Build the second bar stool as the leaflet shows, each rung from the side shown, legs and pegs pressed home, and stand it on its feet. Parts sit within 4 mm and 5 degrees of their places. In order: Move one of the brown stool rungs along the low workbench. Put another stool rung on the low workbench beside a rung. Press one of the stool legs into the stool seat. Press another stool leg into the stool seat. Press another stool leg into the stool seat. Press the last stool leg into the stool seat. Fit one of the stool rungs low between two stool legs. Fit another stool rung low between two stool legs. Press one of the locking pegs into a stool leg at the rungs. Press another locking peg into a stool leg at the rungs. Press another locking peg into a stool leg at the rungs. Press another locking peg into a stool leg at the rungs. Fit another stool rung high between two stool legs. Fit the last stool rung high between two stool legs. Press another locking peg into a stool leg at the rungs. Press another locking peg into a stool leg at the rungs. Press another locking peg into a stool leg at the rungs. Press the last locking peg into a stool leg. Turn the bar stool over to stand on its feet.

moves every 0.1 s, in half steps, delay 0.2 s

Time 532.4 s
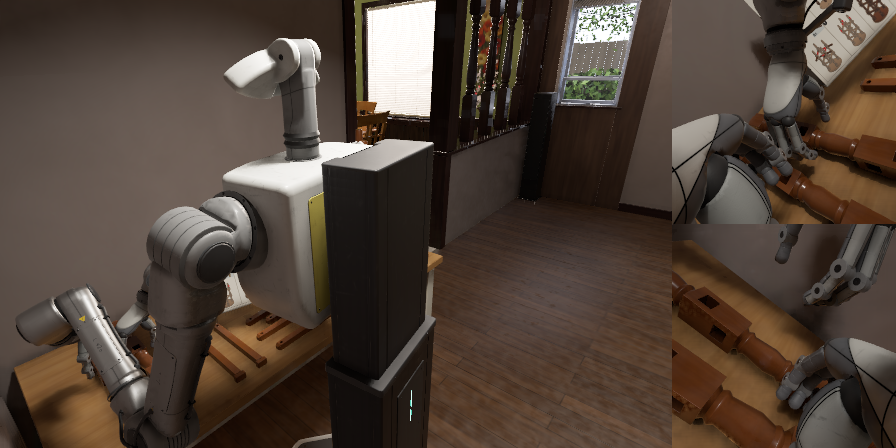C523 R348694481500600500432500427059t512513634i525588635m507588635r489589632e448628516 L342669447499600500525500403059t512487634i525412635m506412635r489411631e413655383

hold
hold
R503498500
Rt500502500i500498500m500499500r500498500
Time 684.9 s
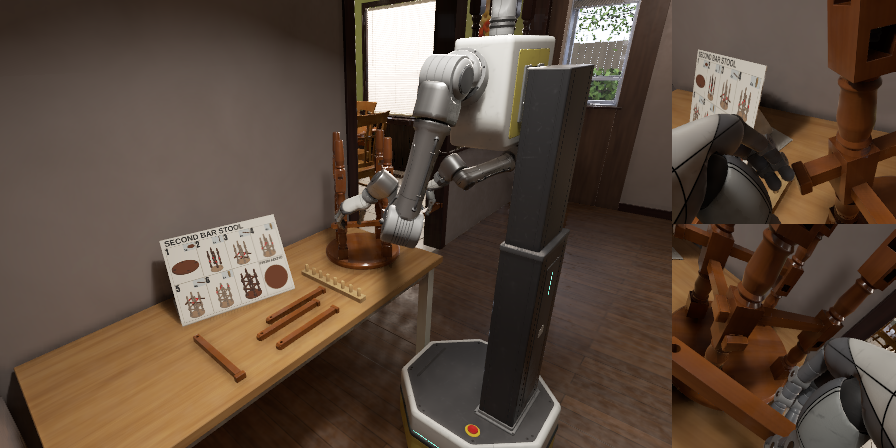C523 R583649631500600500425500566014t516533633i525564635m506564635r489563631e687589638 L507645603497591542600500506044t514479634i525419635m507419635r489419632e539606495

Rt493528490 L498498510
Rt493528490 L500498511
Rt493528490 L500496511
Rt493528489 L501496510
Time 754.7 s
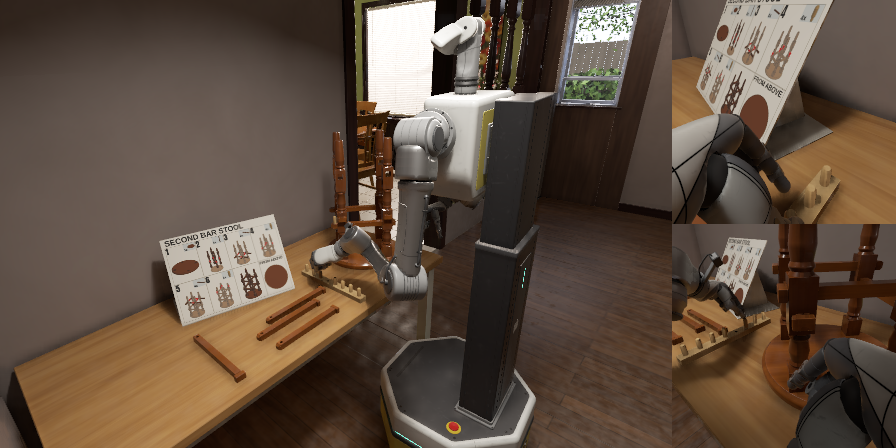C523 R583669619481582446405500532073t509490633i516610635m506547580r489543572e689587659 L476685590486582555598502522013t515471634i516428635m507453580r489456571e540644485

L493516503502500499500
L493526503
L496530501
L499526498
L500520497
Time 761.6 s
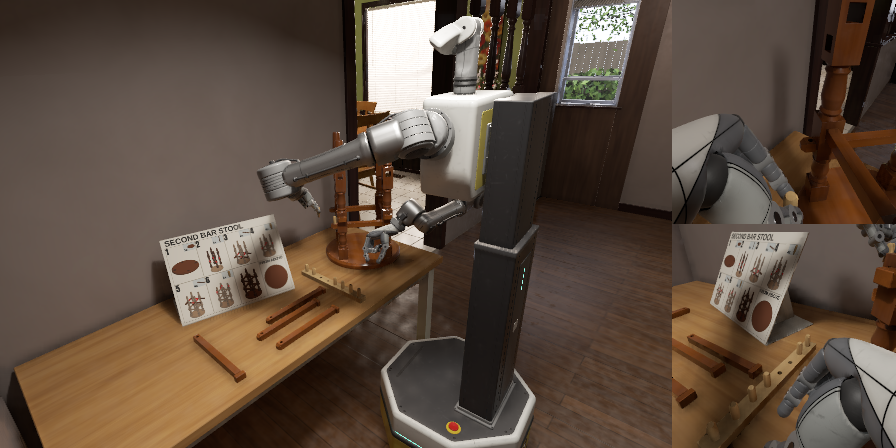C523 R519676578475582449410500544014t515529634i516571635m507547580r489543571e631638637 L474642643557582508512501401001t517462633i517438635m507452568r489454560e458579530

R403518501501508502500e414506477 L525490601501502502500t502475490
R408518507501508502500 L526492592501502502500t502475490
R424520508501506502500 L529498574t502475490
R447522504 L532504549t501475490
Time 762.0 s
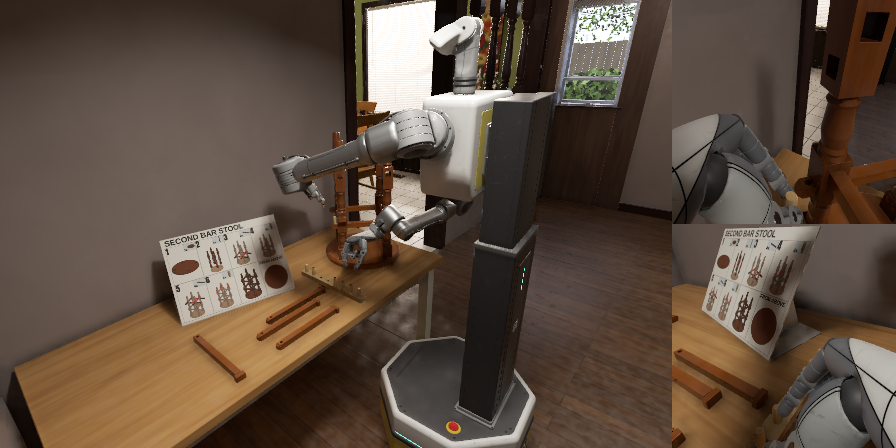C523 R498680577472582450412500548014t515529634i516571635m507547580r489543571e613639631 L479641664558581506508502400001t517462633i517438635m507452568r489454560e467581551

R475526505 L533510522t501475490
R494524502501502502500 L527510504t501475490
L516506497t501475490
Lt501475490
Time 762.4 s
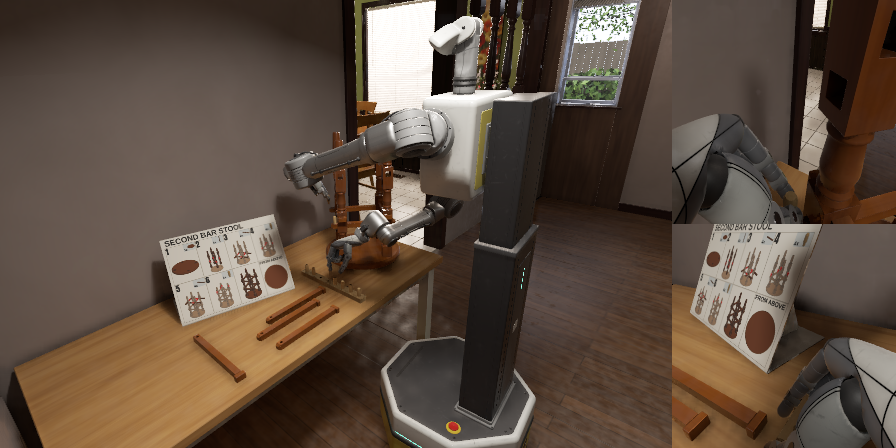C523 R491685578471582451413499549014t515529634i516571635m507547580r489543571e608640627 L485643670557582506508502400001t517462633i517438635m507452568r489454560e471582558

L502498499501500502500t501475490
Lt501475490
Lt501475490
Lt501475490
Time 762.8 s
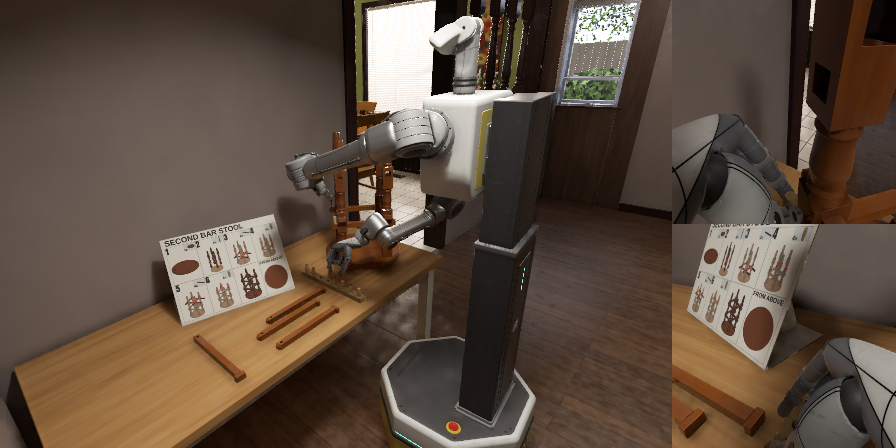C523 R491685578471582451413499550014t515529634i516571635m507547580r489543571e608640627 L486643670557582506508502400001t517462633i517438635m507452568r489454560e471582558

R503498500 L503496497t501475490
Lt501475490
Lt501475490
Lt501475490
Lt501475490
Lt501475490
R502498499 L507502499t501475490
L512504498t501475490
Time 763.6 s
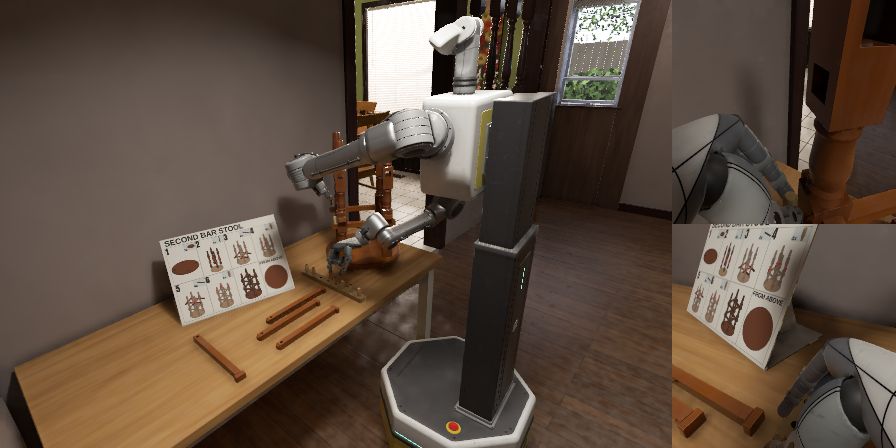C523 R491685578471582451413499550014t515529634i516571635m507547580r489543571e608640627 L486643670557582506508502400001t517462633i517438635m507452568r489454560e471582557

L514506499502500499500t501475490
L510506497t501475490
L506508498t501475490
L503506497t501475490
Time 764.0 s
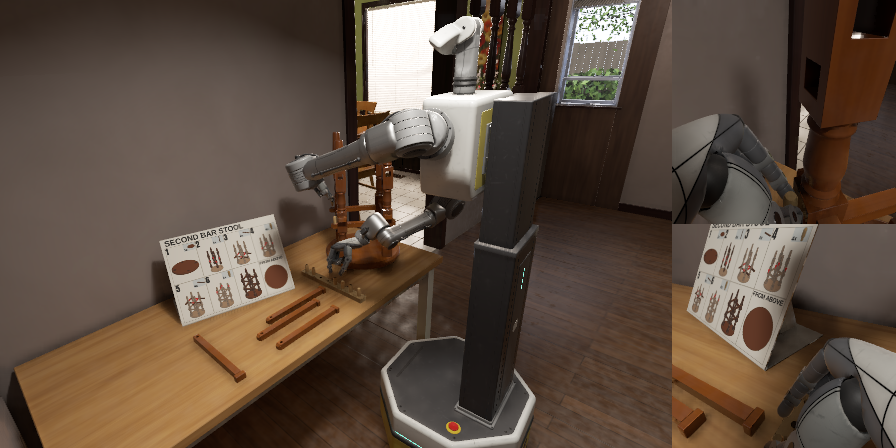C523 R491685578471582451413499550014t515529634i516571635m507547580r489543571e608640627 L488644670557582507508503400001t517462633i517438635m507452568r489454560e472583557

L504504499t501475490
L503502500t501475490
L502504499t501475490
L503506497t501475490
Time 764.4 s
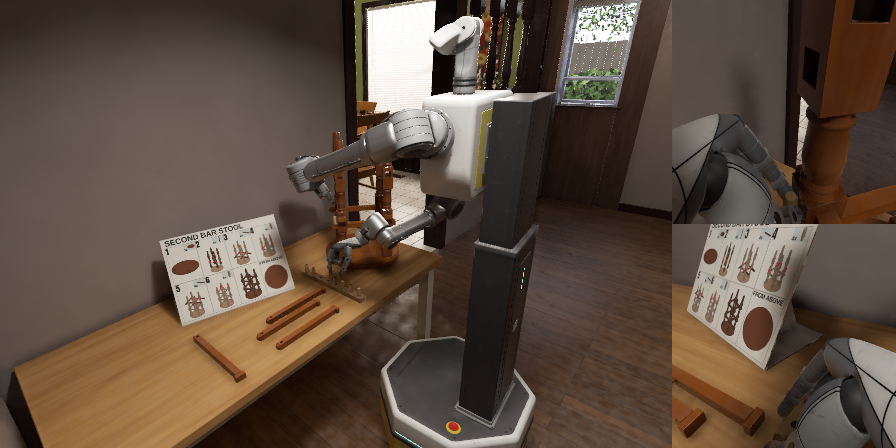C523 R491685578471582451413499550014t515529634i516571635m507547580r489543571e608640627 L488646670557582507508503400001t517462633i517438635m507452568r489454560e472584557

L503508497t501475490
L502506499t501475490
L502508499t501475490
Lt501475490e505498509
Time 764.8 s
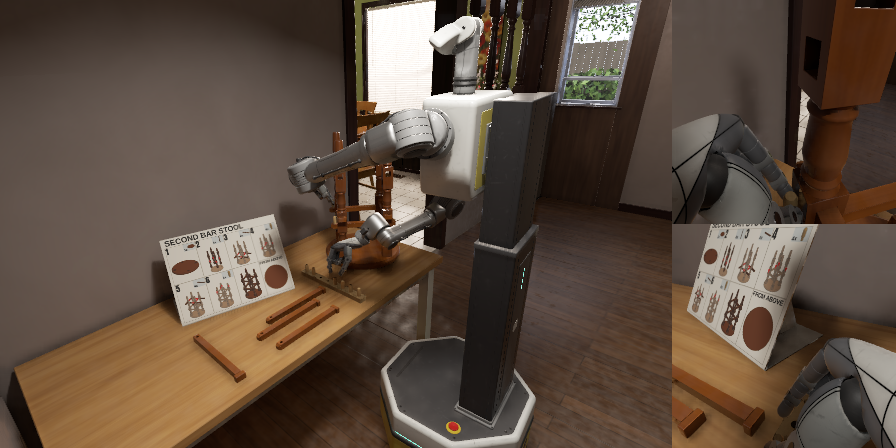C523 R491685578471582451413499550014t515529634i516571635m507547580r489543571e608640627 L488647671557582507508503400001t517462633i517438635m507452568r489454560e473585558

Lt501475490
Lt501475490
Lt501475490
Lt501475490
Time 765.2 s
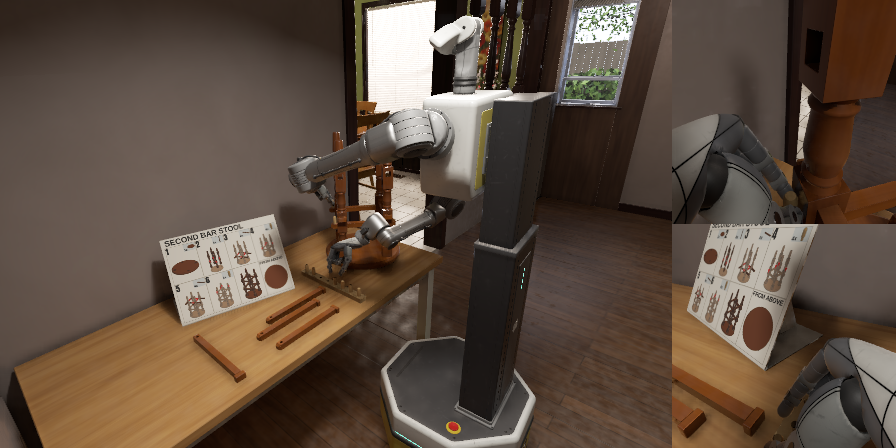C523 R491685578471582451413499550014t515529634i516571635m507547580r489543571e608640627 L488648671557582507508503400001t517462633i517438635m507452568r489454560e473585558

L503502497t501475490
L502504499t501475490
L502506499t501475490
Lt501475490
L503506497t501475490
Lt501475490
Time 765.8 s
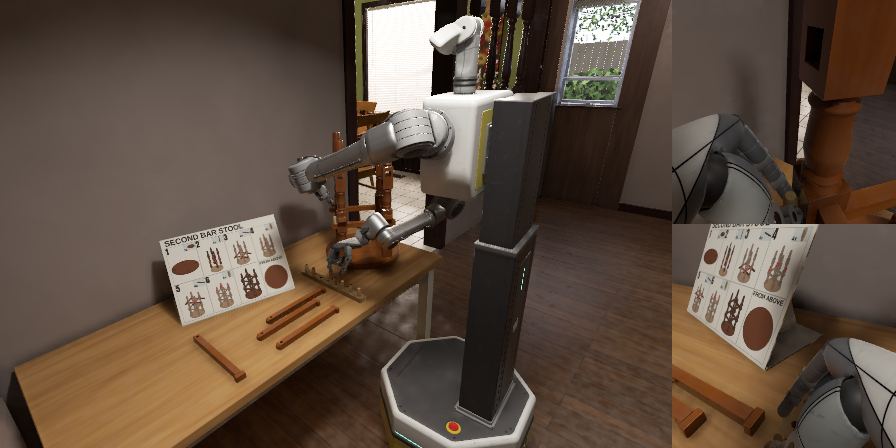C523 R491685578471582451413499550014t515529634i516571635m507547580r489543571e608640627 L488649671557582507508503400000t517462633i517438635m507452568r489454560e474585559

Lt501475490
L503506497t500475490
Lt500475490
L503508497t500475490
Lt500475490i505526488
Lt500475490
Lt500475490
Lt500475490
Lt500475490
Lt500475490
Lt500475490
L503508497t500475490
Lt500475490
L502508499t500475490
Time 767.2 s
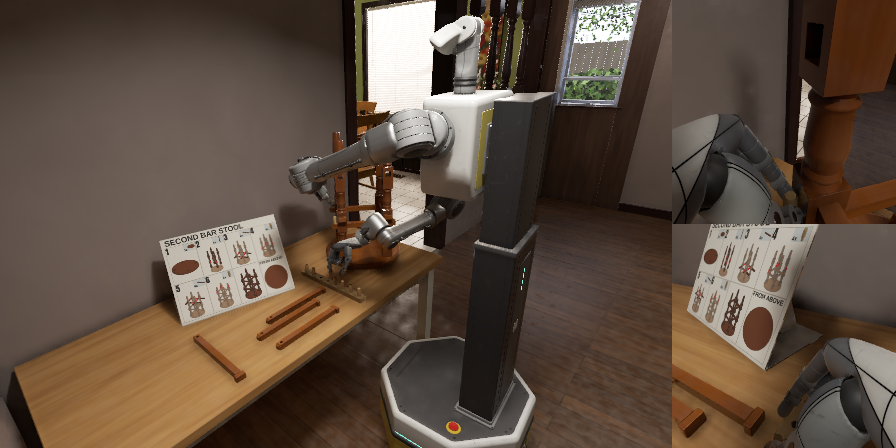C523 R491685578471582451413499550014t515529634i516571635m507547580r489543571e608640627 L488649671557582507508503400000t517462633i517438635m507452568r489454560e474585559

Lt500475490
L503506497t500475490
L503506497t500475490
L503508497t500475490
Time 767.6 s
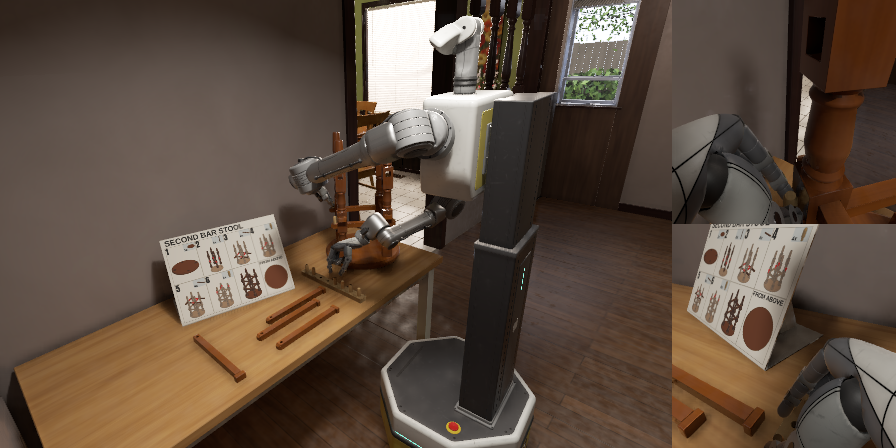C523 R491685578471582451413499550014t515529634i516571635m507547580r489543571e608640627 L488650671557582507508503400000t517462633i517439635m507452568r489454560e474586559

Lt500475490
L503508497t500475490
Lt500475490
Lt500475490
Lt500475490
Lt500475490
Lt500475490
Lt500475490
Lt500475490
L503506497t500475490
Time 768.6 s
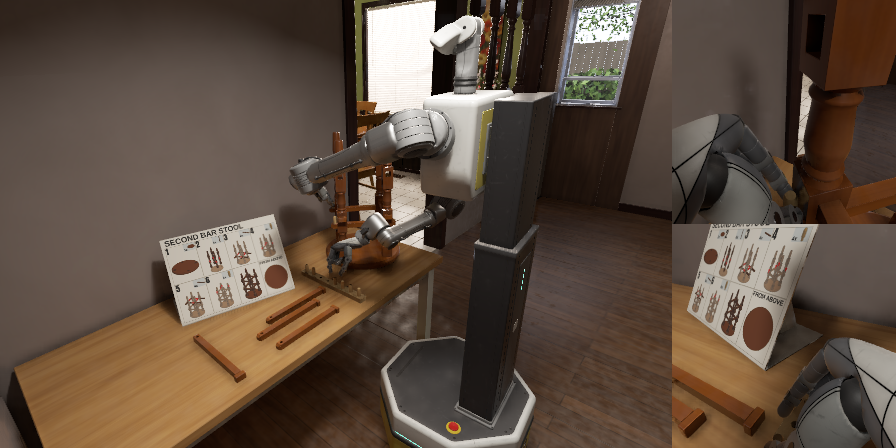C523 R491685578471582451413499550014t515529634i516571635m507547580r489543571e608640627 L488650671557582507508503400000t517462633i517439635m507452568r489454560e474586559

Lt500475490
L503504497t500475490
L503502497t500475490
L502502496t500475490
L502500496t499475490
L500498497t499475490
Lt499475490
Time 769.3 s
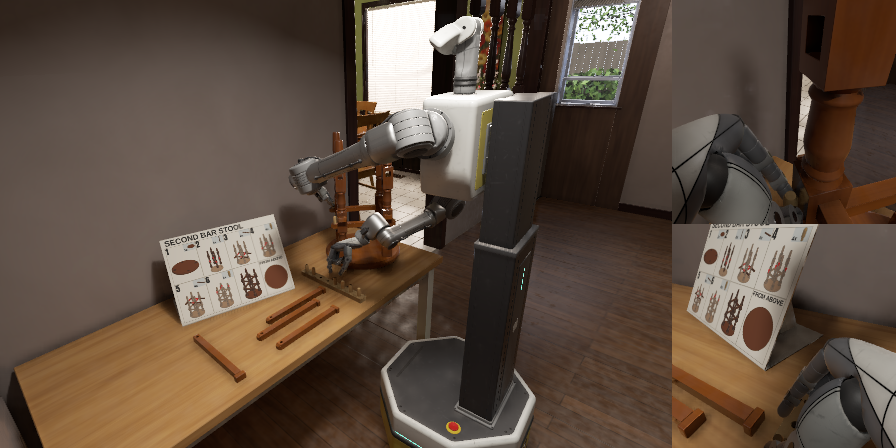C523 R491685578471582451413499550014t515529634i516571635m507547580r489543571e608640627 L488650671557582507508503400000t517462633i517438635m507452568r489454560e474586559

Lt499475490
Lt499475490
Lt499475490
Lt499475490
Lt499475490
L502494499t499475490
Lt499475490
L500492497t499475490
L500492497t499475490
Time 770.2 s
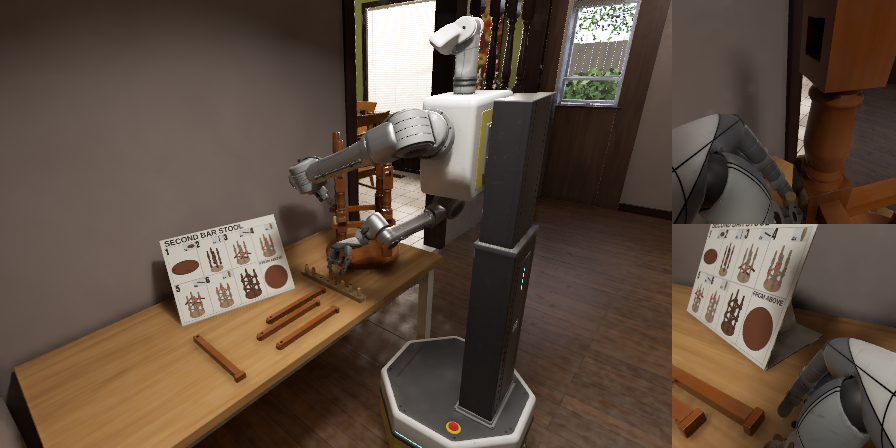C523 R491685578471582451413499550014t515529634i516571635m507547580r489543571e608640627 L488649671557582507508503400001t517462633i517439635m507452568r489454560e474586559

L502492499t499475490
L503498497t499475490
Lt499475490
Lt499475490
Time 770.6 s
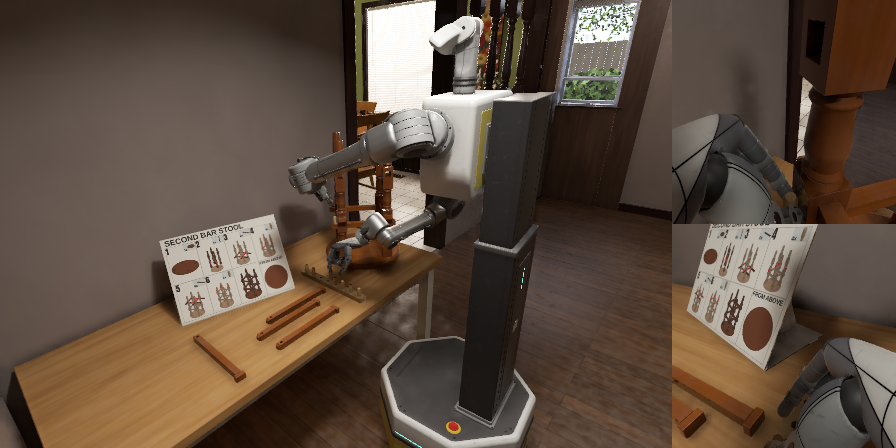C523 R491685578471582451413499550014t515529634i516571635m507547580r489543571e608640627 L488649671557582507508503400001t517462633i517439635m507452568r489454560e474586558

Lt499475490
Lt499475490
Lt499475490
Lt499486495i503515494
Lt500499500i500501500
Lt500501500i500499500
hold
